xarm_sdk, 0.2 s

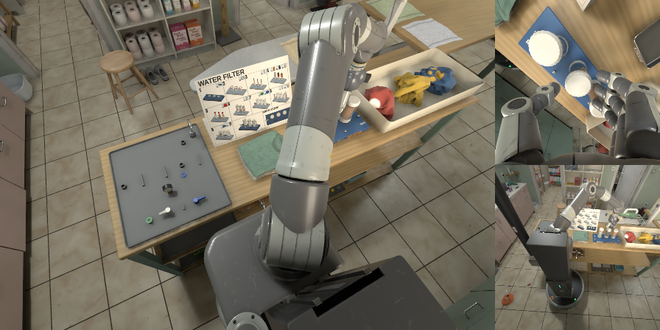R 478 -533 183, 1 0 -100, 72 -69 1, 64, tips 0 -44 176, 30 42 178, 0 43 179, -30 42 178. Base. Head -26 60. Camera 0 127 894, 45 -22 -87, -44 -90 0
arm.set_servo_cartesian([477.5, -532.7, 182.5, 179.7, -0.1, 46.3])
arm.set_gripper_position(357)
arm.move_thumb(0.0, -44.1, 176.2)
arm.move_index(30.3, 41.7, 177.9)
arm.move_middle(0.0, 43.0, 178.6)
arm.move_ring(-30.3, 41.5, 177.7)
base.move(0.0, 0.0, 0.0)
head.move(-26.0, 59.9)

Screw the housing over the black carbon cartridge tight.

arm.set_servo_cartesian([476.9, -534.0, 182.1, 179.7, -0.1, 73.2])
arm.move_index(30.3, 41.5, 178.0)
arm.move_middle(0.0, 42.7, 178.5)
arm.move_ring(-30.3, 41.3, 177.9)
